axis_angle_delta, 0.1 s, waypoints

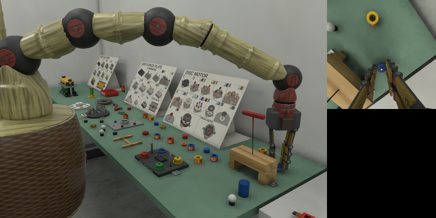R 771 -383 36, 1 -1 -100, 86 -51 1, 24. Base. Camera 98 -934 449, 40 87 -28, 91 -42 -1

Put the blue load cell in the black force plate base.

position: 0.4 0.9 3.3; rotation: 0.38 0.54 0.75 0.7; gripper: 0.0
base: 0.0 0.0 0.0
